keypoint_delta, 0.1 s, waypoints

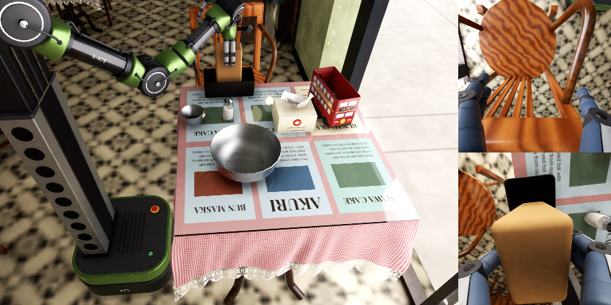R -1 660 1136, 1 100 0, 7 0 -100, 57, tips 0 -36 144, 12 38 146, -12 38 147. L -77 730 1628, 0 100 0, -100 0 -8, 126, tips 0 75 145, 12 -74 147, -12 -74 147. Camera 813, 0 72 69, 100 0 0

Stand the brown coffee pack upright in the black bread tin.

R502504500497500486495501515t500533489i500472493m500471493 L500500500500500500500500500
